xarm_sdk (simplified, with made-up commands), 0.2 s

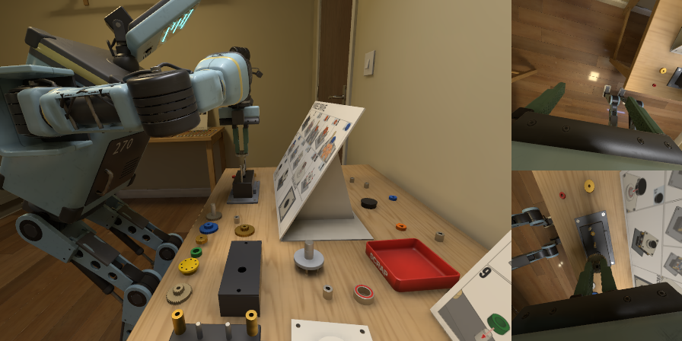R 484 -63 144, -1 0 -100, 100 -1 -1, 14. L 448 363 248, 0 0 -100, 0 -100 0, 110. Base. Camera 570 -757 297, -6 95 -30, 100 5 -5
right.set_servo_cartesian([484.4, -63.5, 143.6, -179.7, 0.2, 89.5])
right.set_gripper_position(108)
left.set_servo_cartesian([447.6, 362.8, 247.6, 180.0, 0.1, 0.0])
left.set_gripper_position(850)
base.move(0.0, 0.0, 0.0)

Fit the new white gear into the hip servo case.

right.set_servo_cartesian([485.1, -47.2, 131.2, -179.7, -0.3, 90.0])
right.set_gripper_position(72)
left.set_servo_cartesian([447.6, 362.7, 247.6, 179.9, 0.0, 0.0])
